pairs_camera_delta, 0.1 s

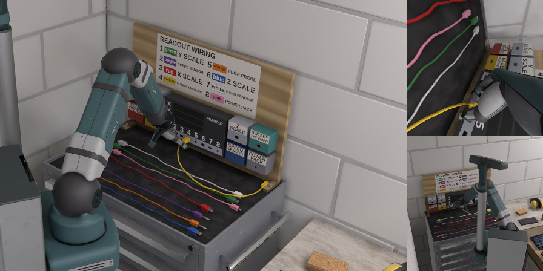R -83 20 2133, 62 55 57, -49 -30 82, 15, tips 20 9 125, 20 38 113, 5 40 64. Base. Camera 1118, 6 -87 -48

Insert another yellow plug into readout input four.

position x=+0 y=+0 z=+0 grip=+9 thumb thumb_x=-4 thumb_y=-8 thumb_z=-1 index index_x=+0 index_y=+3 index_z=+2 middle middle_x=+0 middle_y=+0 middle_z=+1
